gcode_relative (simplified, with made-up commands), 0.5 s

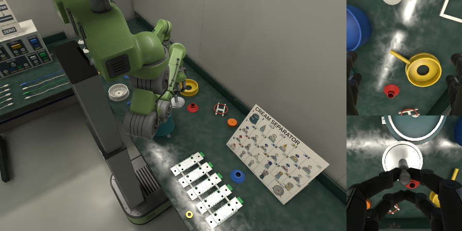R 330 0 1051, 0 0 -100, 0 100 0, 3, tips 19 -9 145, 18 10 145, -18 5 145, -18 -4 144. L 439 291 1008, 0 0 -100, 94 34 0, 126, tips 18 74 147, 18 -74 147, -18 -74 147, -18 74 147. Base. Camera -177 -747 1919, 34 54 -77, 83 -56 -2

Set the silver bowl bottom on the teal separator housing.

T1 G91 G1 X-32.3 Y9.3 Z-0.1 A0.0 B0.0 C0.0 S0.0
T2 G91 G1 X-0.4 Y0.3 Z0.2
